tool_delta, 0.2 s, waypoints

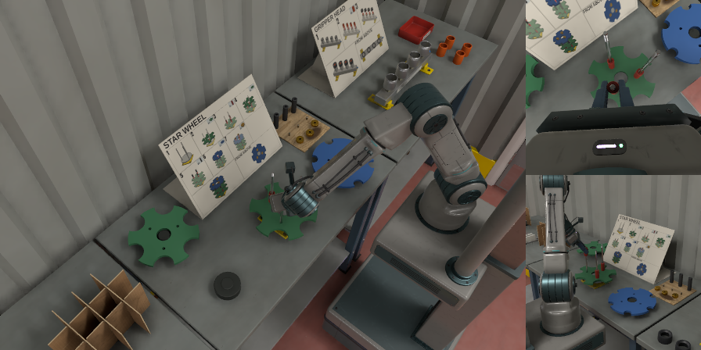R 72 1131 773, -16 81 56, 96 0 28, 19. Base. Camera 1308, 1 80 61, 100 -1 0

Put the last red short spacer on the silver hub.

R474499536500500500481 B500500500
